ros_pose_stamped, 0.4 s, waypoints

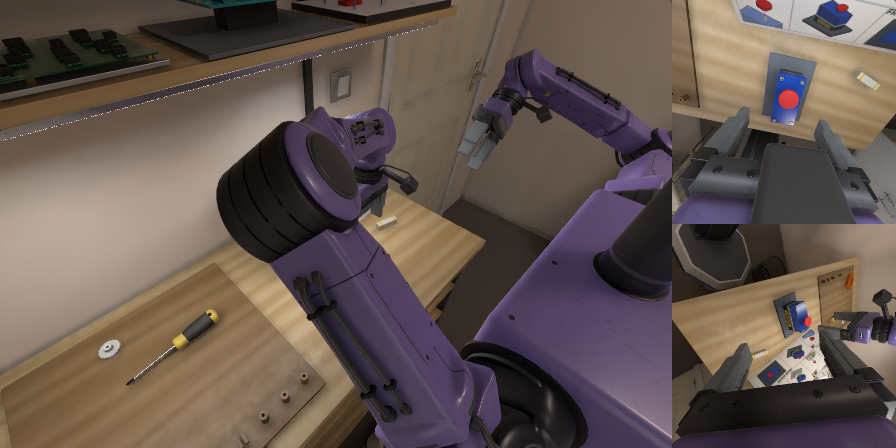R 371 -268 1147, 0 66 -75, 0 75 66, 94. L 444 5 1059, 0 0 -100, 12 -99 0, 94. Base. Camera 108 388 1523, 54 -49 -68, -67 -75 1
right_pose: {position: {x: 0.3709, y: -0.2683, z: 1.1471}, orientation: {x: -0.001, y: -0.936, z: -0.352, w: 0.001}}
right_gripper: {position: 0.0940}
left_pose: {position: {x: 0.4444, y: 0.0049, z: 1.0591}, orientation: {x: 0.998, y: 0.060, z: -0.001, w: 0.002}}
left_gripper: {position: 0.0940}
base: {forward: 0.0000, left: 0.0000, turn_left: 0.000}

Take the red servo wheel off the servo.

right_pose: {position: {x: 0.3700, y: -0.2395, z: 1.1466}, orientation: {x: -0.001, y: -0.936, z: -0.352, w: 0.001}}
right_gripper: {position: 0.0564}
left_pose: {position: {x: 0.4533, y: 0.0014, z: 1.0299}, orientation: {x: 0.998, y: 0.060, z: -0.001, w: 0.002}}
left_gripper: {position: 0.0560}
base: {forward: 0.0000, left: 0.0000, turn_left: -0.001}
